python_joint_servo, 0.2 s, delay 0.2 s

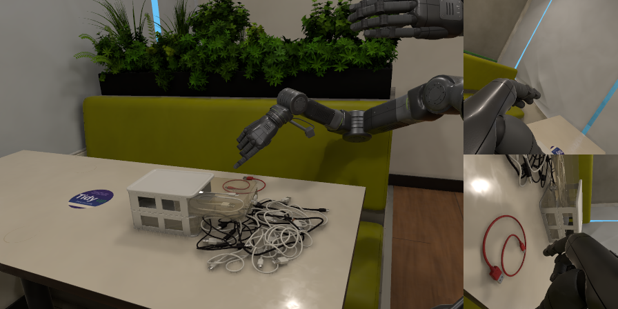R joints 24 63 10 107 60 -63 -48, 558 -494 69, 47 -48 -74, 71 70 0, 69, tips 15 -11 124, 15 104 124, 6 43 74, -10 40 66, -21 39 60. L joints 115 14 -58 123 28 -90 135, 461 -103 432, 46 -86 -23, -87 -38 -32, 96, tips 15 12 123, 21 -106 124, 4 -106 125, -13 -107 122, -28 -104 102. Torso joints 130. Camera 942 441 429, -33 -89 -32, -93 36 -6
right.servo_j([0.422, 1.093, 0.181, 1.862, 1.048, -1.100, -0.836])
right.gripper.move(0.069)
right.move_thumb(0.015, -0.011, 0.124)
right.move_index(0.015, 0.104, 0.124)
right.move_middle(0.006, 0.043, 0.074)
right.move_ring(-0.010, 0.040, 0.066)
right.move_little(-0.021, 0.039, 0.060)
left.servo_j([2.001, 0.242, -1.015, 2.153, 0.489, -1.577, 2.363])
left.gripper.move(0.096)
left.move_thumb(0.015, 0.012, 0.123)
left.move_index(0.021, -0.106, 0.124)
left.move_middle(0.004, -0.106, 0.125)
left.move_ring(-0.013, -0.107, 0.122)
left.move_little(-0.028, -0.104, 0.102)
torso.move(0.130)

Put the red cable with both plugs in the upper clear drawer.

right.servo_j([0.353, 1.043, 0.177, 1.865, 0.992, -1.037, -0.844])
right.gripper.move(0.043)
right.move_thumb(0.015, 0.007, 0.119)
right.move_index(0.015, 0.083, 0.115)
